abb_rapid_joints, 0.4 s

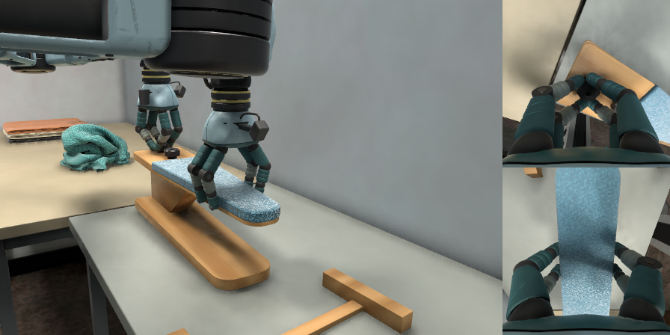R joints 87 11 -92 86 -93 87 62, 454 29 912, 0 0 -100, -97 -22 0, 62, tips 18 -38 131, 19 40 131, -19 43 131, -19 -42 131. L joints 40 81 -39 123 -95 95 -10, 385 338 936, 1 0 -100, 66 -75 1, 1, tips 22 7 129, 19 -10 130, -19 -3 128, -19 6 129. Torso joints 676. Base. Camera 270 -560 1115, 34 91 -25, 94 -34 1
T_ROB_R: MoveAbsJ [87.3,10.8,-92.1,85.8,-92.8,86.9,62.2], vmax, fine, tool0;
T_ROB_R: g_MoveTo 62.3;
T_ROB_R: Set_thumb [18.4,-38.4,131.4];
T_ROB_R: Set_index [18.6,40.1,131.3];
T_ROB_R: Set_middle [-18.6,42.8,131.4];
T_ROB_R: Set_ring [-18.6,-42.3,131.0];
T_ROB_L: MoveAbsJ [40.4,81.1,-38.9,123.4,-95.0,94.8,-10.1], vmax, fine, tool0;
T_ROB_L: g_MoveTo 1.0;
T_ROB_L: Set_thumb [22.0,7.1,128.8];
T_ROB_L: Set_index [18.6,-10.0,129.5];
T_ROB_L: Set_middle [-18.6,-2.9,127.7];
T_ROB_L: Set_ring [-18.6,6.3,129.1];
Set_torso [676.4];
Set_base [0.0,0.0,0.0];

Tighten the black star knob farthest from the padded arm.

T_ROB_R: MoveAbsJ [87.2,10.7,-92.3,85.7,-92.9,86.7,62.2], vmax, fine, tool0;
T_ROB_R: g_MoveTo 47.6;
T_ROB_R: Set_thumb [18.5,-18.0,128.8];
T_ROB_R: Set_index [18.6,3.5,121.5];
T_ROB_R: Set_middle [-18.6,3.1,121.5];
T_ROB_R: Set_ring [-18.6,-2.2,120.1];
T_ROB_L: MoveAbsJ [41.4,80.8,-37.9,122.7,-94.1,96.7,3.7], vmax, fine, tool0;
T_ROB_L: g_MoveTo 26.3;
T_ROB_L: Set_thumb [18.8,24.4,131.2];
T_ROB_L: Set_index [18.6,-23.7,131.5];
T_ROB_L: Set_middle [-18.6,-24.7,130.9];
T_ROB_L: Set_ring [-18.6,25.1,131.3];
Set_base [-0.1,-0.1,0.0];
